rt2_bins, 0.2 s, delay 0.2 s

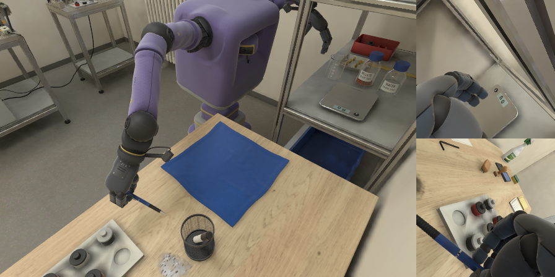R 373 -832 1015, -24 -5 -97, 27 -96 -2, 4, tips 16 20 106, 26 40 100, 7 40 100. L 470 -47 1175, 0 0 -100, -100 0 0, 83, tips 17 11 104, 26 -92 107, 7 -92 107. Camera 771 -931 1553, -49 52 -70, 74 67 -3

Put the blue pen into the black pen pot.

0 140 131 147 113 140 148 255 128 128 128 128 128 128 128 128 128 128 128 128 128 128 128 0 128 128 128 128 128 128 128 128 128
